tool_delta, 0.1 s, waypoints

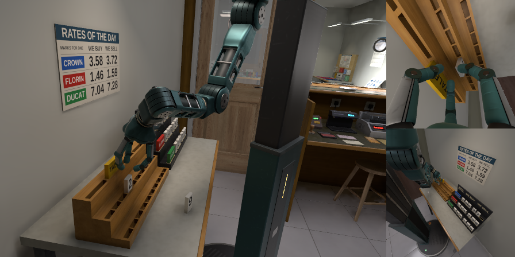R -171 350 678, -30 96 0, 41 13 -90, 34, tips 0 -25 153, 22 13 153, -22 13 152. Base. Camera 503, 2 31 95, 100 -7 0

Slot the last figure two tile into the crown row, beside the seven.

R491519519499502502501t500500500i499500500m499501500 B500500500
